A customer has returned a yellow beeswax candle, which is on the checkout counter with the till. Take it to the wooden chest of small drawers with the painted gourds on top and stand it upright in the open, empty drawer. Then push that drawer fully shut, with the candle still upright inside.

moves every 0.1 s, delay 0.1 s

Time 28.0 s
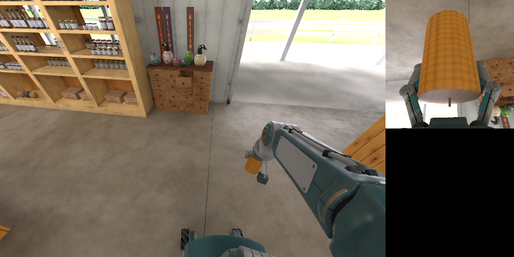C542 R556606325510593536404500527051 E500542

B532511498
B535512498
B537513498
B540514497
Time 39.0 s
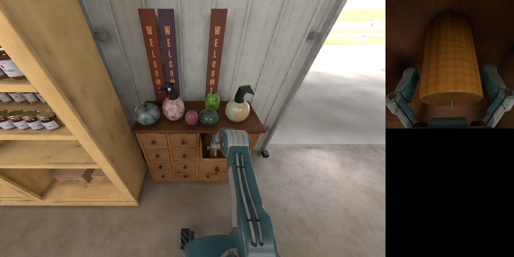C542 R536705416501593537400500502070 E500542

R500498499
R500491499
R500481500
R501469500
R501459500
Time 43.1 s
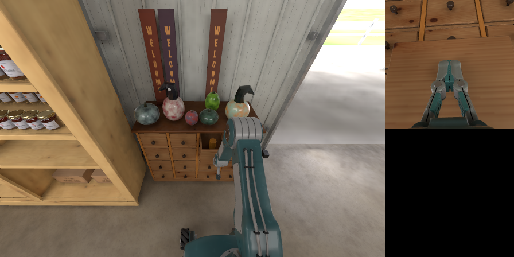C542 R536700386501588548400500501000 E500542

R500498539503500500500
R500498539
R501498538502500501500
R501498536
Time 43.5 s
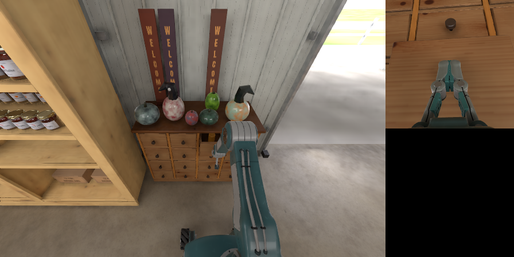C542 R536700404501586551400500501000 E500542

R501498534502500500500
R500498528
R500498521502500500500
R500498516
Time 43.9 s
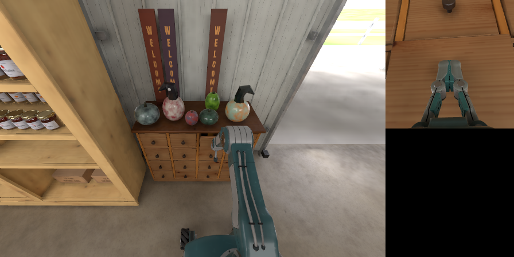C542 R536700417501585552400500501000 E500542

R501498514
R501498513
R501498512
R500499511
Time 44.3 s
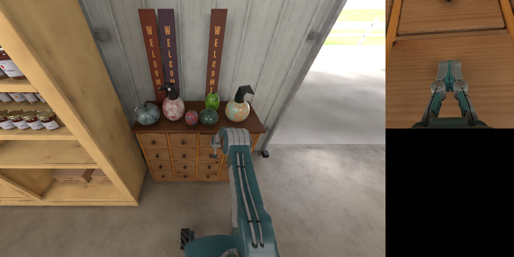C542 R536700422501585552400500501000 E500542

R500499509
R500498506
hold
hold
R500497499
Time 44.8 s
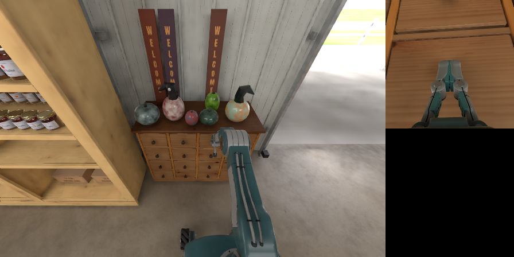C542 R536700424501586551400500501000 E500542

R500495492502500500540
R500492478500500500540
R501489467498500500540
R501484462496500500540
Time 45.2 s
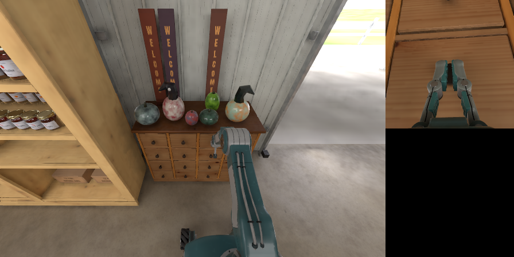C542 R536697415501586552400500501030 E500542

R500479459494500500540
R500476458493500501500
R500476459492500501500
R501479463493500500500
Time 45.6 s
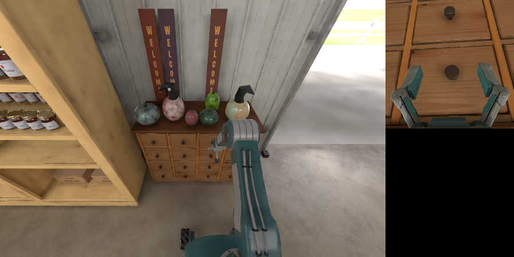C542 R536689400500589545400500501070 E500542

R501482469494500500500
R501487477495500500500
R500491485
R500495492
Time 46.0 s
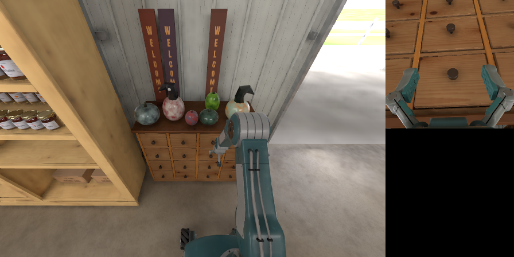C542 R536683389500593538400500501070 E500542

R501497497499500500500
hold
hold
hold
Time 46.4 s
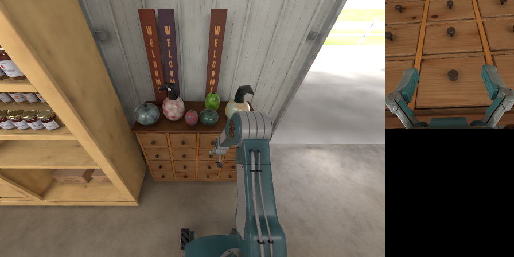C542 R536682387501593537400500501070 E500542

hold
hold
hold
hold
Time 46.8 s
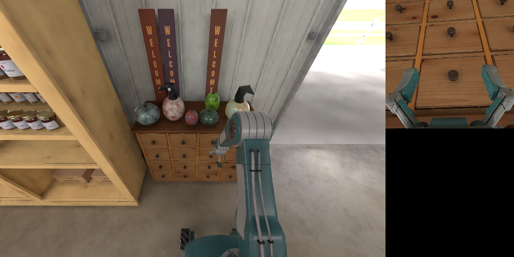C542 R536682387501593537400500501070 E500542

hold
hold
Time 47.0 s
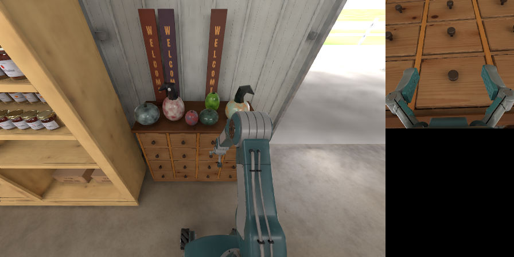C542 R536682387501593537400500501070 E500542

hold
hold
hold
hold
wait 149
done
